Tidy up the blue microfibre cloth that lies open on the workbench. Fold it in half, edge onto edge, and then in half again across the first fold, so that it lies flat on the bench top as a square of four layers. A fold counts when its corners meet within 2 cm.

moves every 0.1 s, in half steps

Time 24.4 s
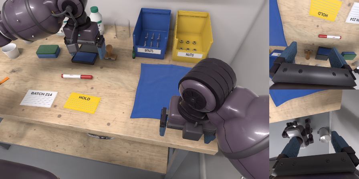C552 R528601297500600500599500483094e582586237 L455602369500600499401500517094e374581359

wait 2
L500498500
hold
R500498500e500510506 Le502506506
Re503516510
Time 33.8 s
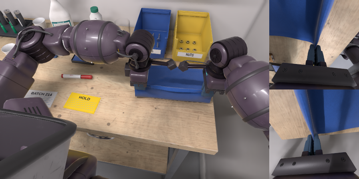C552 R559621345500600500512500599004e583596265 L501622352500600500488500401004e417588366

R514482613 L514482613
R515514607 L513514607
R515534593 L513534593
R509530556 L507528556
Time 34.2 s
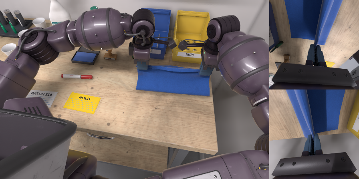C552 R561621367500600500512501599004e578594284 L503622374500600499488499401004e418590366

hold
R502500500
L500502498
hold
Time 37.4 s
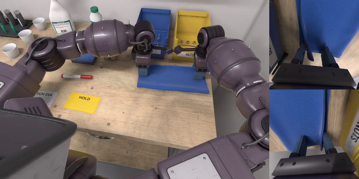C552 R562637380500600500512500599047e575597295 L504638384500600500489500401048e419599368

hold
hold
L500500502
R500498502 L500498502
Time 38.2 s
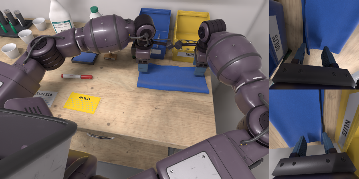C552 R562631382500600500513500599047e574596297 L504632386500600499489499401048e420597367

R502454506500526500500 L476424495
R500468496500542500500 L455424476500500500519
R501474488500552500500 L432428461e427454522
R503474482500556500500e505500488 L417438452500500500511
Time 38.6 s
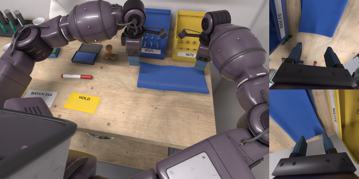C552 R562624381500600500542500591047e573594297 L494616381500600500488500401074e412588369

R503474476500558500500 L407444447
R505482472500560500497 L403456443498500500511
R506486470500560500500 L401464443
R504490468500558500500 L399468441498500502505
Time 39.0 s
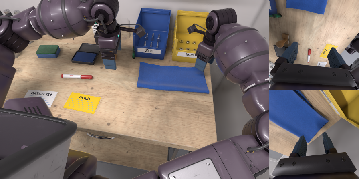C552 R563620375500600500576500565046e575594292 L474607369501600500488500401093e392583373

R506492468500558500500 L399474441e410482507
R506496468500558500500 L397480441e408480501
R506498466498558500500 L397484439
R504498464500558500500 L405488443
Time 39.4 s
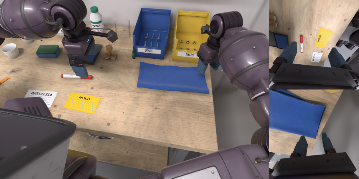C552 R564619368500600500596500529044e577593286 L453603356501600500488500401094e374579373

R504502466500558500500 L426496456
R505504472500552500500 L451500472
R505500476498542500500 L477500487
R503498482500528502500 L494500496
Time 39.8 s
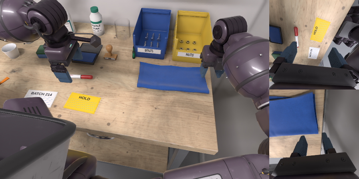C552 R565619362501600500600499494044e579594280 L444602351500600500488500401094e364579372

R502500492500514502500 L500502500
L500502500
hold
hold
R504532532500500504500
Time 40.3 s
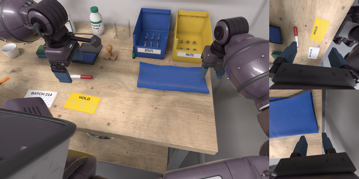C552 R565619362500600500600500491044e580594279 L444602351500600500488500401094e364579372

R505564560500500508500
R505582566501500512500e488514547
R505576550503500512500e492516534
R503560526e495514520
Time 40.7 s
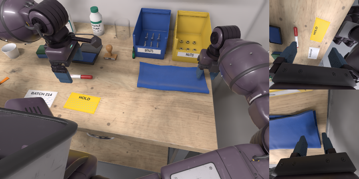C552 R566634373493600500599507491044e578596287 L445603351500600499488499401094e364580373

R501540510e500506504
R500530500e502504496
R500524500e502504496
R500516500
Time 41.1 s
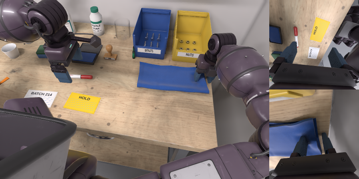C552 R566640374492600501599509491044e578597288 L444602351500600500488500401094e364579373

R500514500498500500500
hold
hold
R496512500500500500482
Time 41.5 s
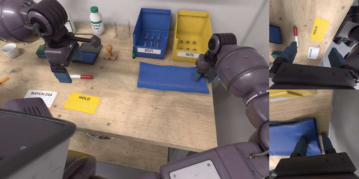C552 R566640374491600501599509491044e577597288 L444602351500600500488500401094e364579373

R492512500500500500467
R486512501
R480512503498500500460
R484512501498500498490
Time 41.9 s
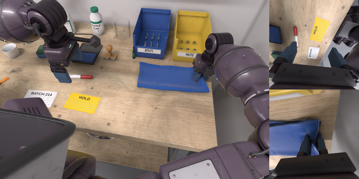C552 R563639375490600501599510491014e577597288 L444602351500600500488500401094e364579373

R492514500500500498490
R498514500500500498495
R498512500
R496510500498500500490
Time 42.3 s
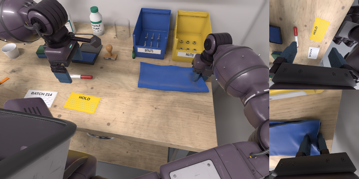C552 R562639375491600501599509491018e577597288 L444602351500600500488500401094e364579373

R496506500498500500490
R498492500498500496494
R488470503498500494493
R462440504500500492493
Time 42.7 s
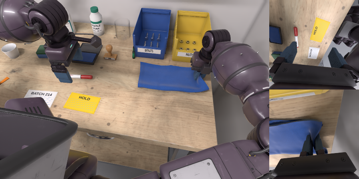C552 R560635375493600500599507491007e577597289 L445602351500600500488500401094e364579373

R438420507499500490495
R418420508499500490500
R404432511498500492500e472486547
R395456513e473488551
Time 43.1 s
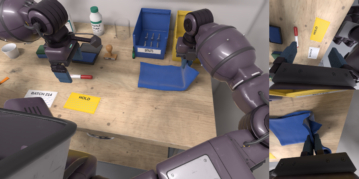C552 R543620377499600500600501491007e573593296 L445602351500600500488500401094e364579373

R390484512498500498500e472494549
R396514511
R412532510500500500500
R448524505
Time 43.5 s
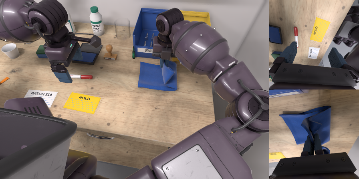C552 R523623379500600500600500491007e568592305 L444602351500600500488500401094e364579373

R480508501
hold
R502502500
R502502500
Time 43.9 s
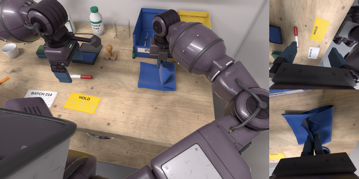C552 R522623378500600500600500491007e567592306 L444602351500600500488500401094e364579373

hold
hold
R482514505500496500500
R463528512500494500500
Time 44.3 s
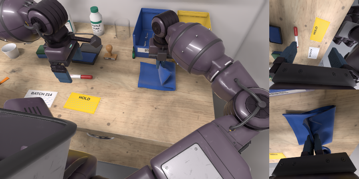C552 R520625379500600500600500492007e567592306 L445602351500600500488500401094e364579373

R453538514500494500500
R457540514500496500500
R466536510e487512523
R476530505500498500540e493516516
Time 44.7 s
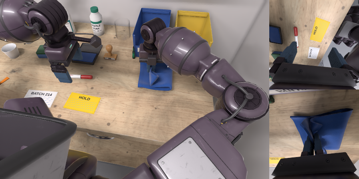C552 R512632382500600500600500495007e563593312 L444602351500600500488500401094e364579373

R486518503500500500540e498510506
R496510502500500500540
R500502500500500500540
R500500500500500500540
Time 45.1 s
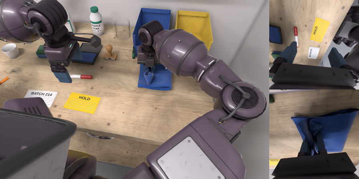C552 R510634382500600500600500495025e563595313 L444602351500600500488500401094e364579373

R500500500500500500530
hold
hold
hold
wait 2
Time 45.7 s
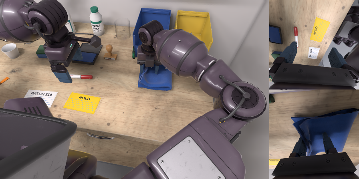C552 R510634382500600500600500495048e563595313 L444602351500600500488500401094e364579373

R498496500
R496490500
R488468503
R484448501500500500488
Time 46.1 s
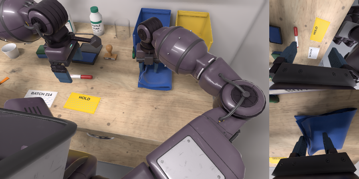C552 R509630382500600500600500495048e562594314 L445602351500600500488500401094e364579373

R487444487
R496456468
R502484452
R501512444
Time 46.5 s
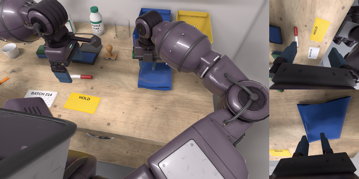C552 R508623375500600500600500495036e563590311 L444602351500600500488500401094e364579373

R502540452e526514469
R502554468e521522479
R501560484
R500552494
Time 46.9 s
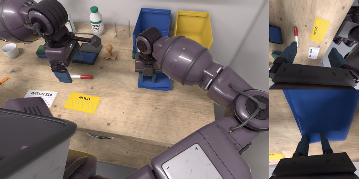C552 R508634369500600500600500495036e567594306 L445602351500600500488500401094e364579373

R500532498
hold
R502502500
hold
R502500502
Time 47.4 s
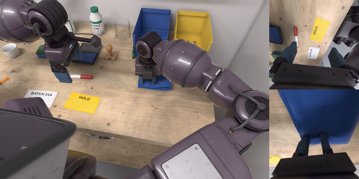C552 R509636369500600500600500495036e568594306 L444602351500600500488500401094e364579373

R500484502
R500462500500500500532
R502434494
R503410488500500500540
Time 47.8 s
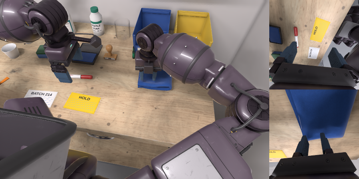C552 R509626368500600500600500495037e567592305 L444602351500600500488500401094e364579373

R505398478500500500540e499476488
R506400468500500500540e501480488
R510422463500500500536e505486484
R508446468
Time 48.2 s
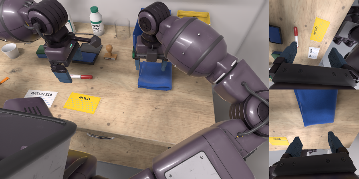C552 R510608362500600500600500495085e568588302 L444602351500600500488500401094e364579373

R505474480
R502492492
hold
hold
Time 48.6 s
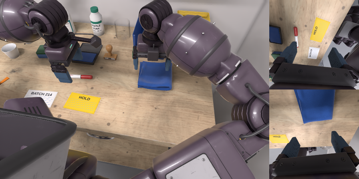C552 R511606360500600500600500495094e569587301 L445602351500600500488500401094e364579373

hold
hold
hold
hold
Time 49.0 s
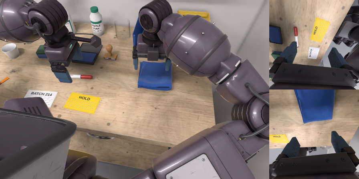C552 R511606360500600500600500495094e568587301 L444602351500600500488500401094e364579373

hold
hold
hold
hold
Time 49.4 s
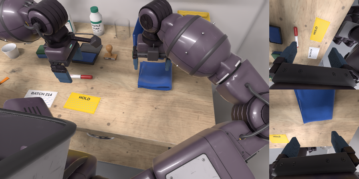C552 R511606360500600500600500495094e568587301 L444602351500600500488500401094e364579373

done
